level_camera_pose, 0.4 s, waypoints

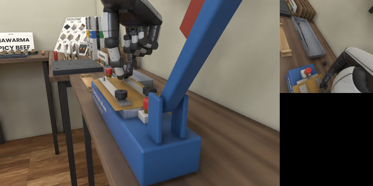R -36 103 507, -2 100 0, 52 1 86, 5, tips 20 47 176, 22 85 178, 9 62 94, -14 58 84, -30 57 76. Base. Camera 205, 0 31 95, 100 0 0
R491526377498600500552501586005t500500500i500500500m500500500r500500500l500500500 B500500500

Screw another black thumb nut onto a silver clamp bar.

R491526377499600500586501551000t503507498i501492498m500501495r499502495l500502496
